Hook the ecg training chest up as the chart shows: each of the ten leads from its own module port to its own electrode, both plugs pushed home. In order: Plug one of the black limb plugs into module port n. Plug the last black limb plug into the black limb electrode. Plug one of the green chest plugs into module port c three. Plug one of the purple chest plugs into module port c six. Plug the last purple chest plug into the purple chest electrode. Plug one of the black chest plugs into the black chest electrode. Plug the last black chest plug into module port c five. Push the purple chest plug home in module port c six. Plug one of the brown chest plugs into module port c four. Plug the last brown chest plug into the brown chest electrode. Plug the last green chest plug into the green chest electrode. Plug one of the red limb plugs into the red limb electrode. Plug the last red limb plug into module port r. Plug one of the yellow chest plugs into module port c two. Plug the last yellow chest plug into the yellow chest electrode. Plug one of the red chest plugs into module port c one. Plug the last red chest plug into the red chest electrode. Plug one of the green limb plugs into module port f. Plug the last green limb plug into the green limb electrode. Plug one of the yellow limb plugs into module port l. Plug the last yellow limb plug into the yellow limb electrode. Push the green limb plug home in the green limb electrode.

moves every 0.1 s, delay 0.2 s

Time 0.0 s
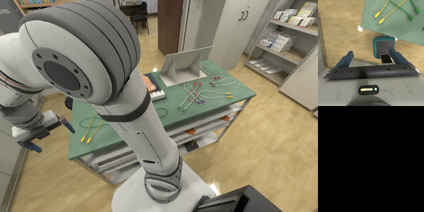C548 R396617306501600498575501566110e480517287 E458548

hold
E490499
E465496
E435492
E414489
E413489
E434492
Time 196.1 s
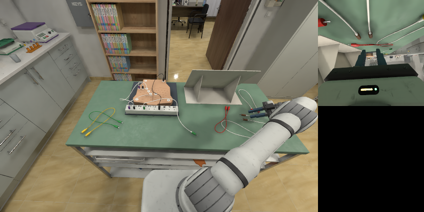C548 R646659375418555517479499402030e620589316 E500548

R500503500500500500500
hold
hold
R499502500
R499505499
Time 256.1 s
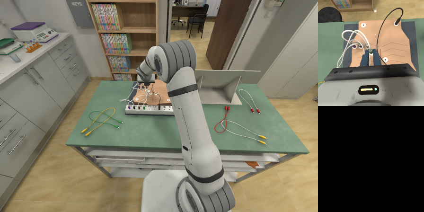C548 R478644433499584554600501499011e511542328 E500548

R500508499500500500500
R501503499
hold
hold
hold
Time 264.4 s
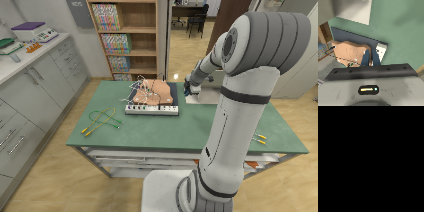C548 R544634397479594528517531407009e544523304 E500548

R525501496500516510500
R524501496500515509500
R523501496500515509500
R523500496501516509500
R523500496502516509500
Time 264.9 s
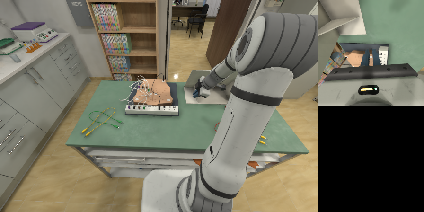C548 R557634395472590534484530406009e550523304 E500548

R523500496502516509500
R523501496502516509500
R523502496502516508500
R523503496502516508500
R524503497503516508500
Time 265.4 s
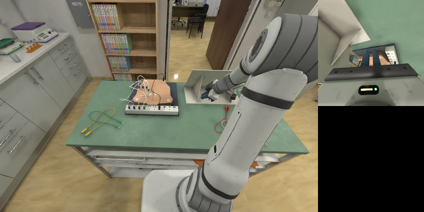C548 R571635393468583546452527417009e556523302 E500548

R525503497503517508500
R525502497503517507500
R523501496504516507500
R522502497504516507500
R522502497504517507500
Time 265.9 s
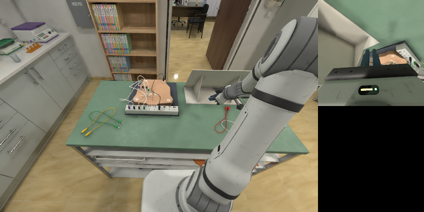C548 R585636391473576559425522437009e562524301 E500548

R523502497504517506500
R524502496504517505500
R524501496504517505500
R523500497504517506500
R523500497505517505500
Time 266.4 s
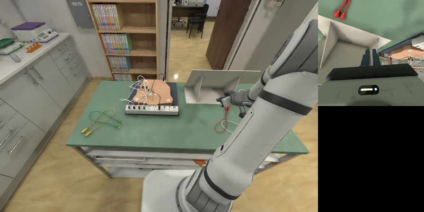C548 R598638388484568571408515465009e566525299 E500548

R523501498505517504500
R523501497504517504500
R522501497504518505500
R522502497504518504500
R523504497504517503500
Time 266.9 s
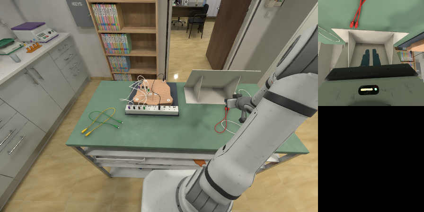C548 R609638386500562579401508493009e569526299 E500548

R522512501504517503500
R520522506504515503500
R511534513502509502500
R504541518501504500500
R500541518
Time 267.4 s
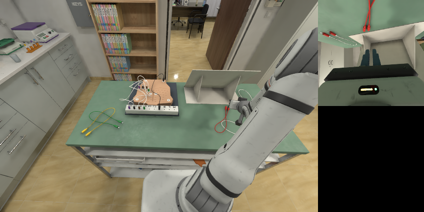C548 R622644385523556580404499528009e574529304 E500548

R499537513
R499522507
hold
hold
R500499499
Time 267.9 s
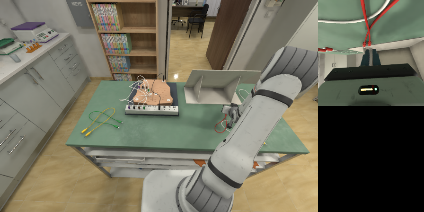C548 R623663392525555579405499531009e582543318 E500548

R501501500
R500506500
R500510500
R500509500
R501505500
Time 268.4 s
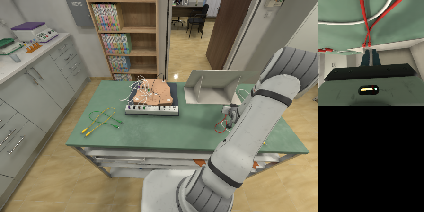C548 R623664392525555579405499531009e583544319 E500548

hold
R500500500
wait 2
R500501500
R500502500
R499504500500501500500
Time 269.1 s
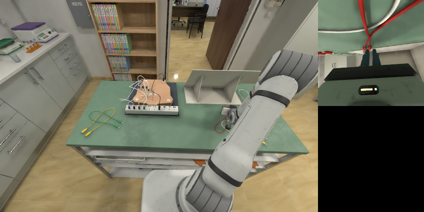C548 R623667392525555579405499531009e584546320 E500548

R499505499
R499506498
R500506498
R500504499
R501502500
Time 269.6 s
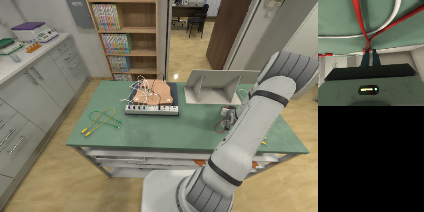C548 R623669392526555579405499532009e585547322 E500548

R501501500
hold
hold
R500500500500500500497
hold
